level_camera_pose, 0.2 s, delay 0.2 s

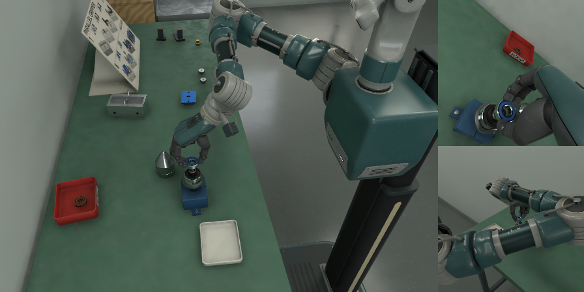R -75 663 641, 0 100 0, -99 0 -13, 27, tips 16 25 124, 23 67 125, 6 66 125, -10 43 56, -22 42 51. Base. Camera 821, 0 69 72, 100 1 0
R481666410500600500401500487027t500500500i500500500m500500500r500500500l500500500 B500500500

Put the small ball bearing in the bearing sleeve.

R481667410500600500401500487012t502527491i498485495m500488495r500499501
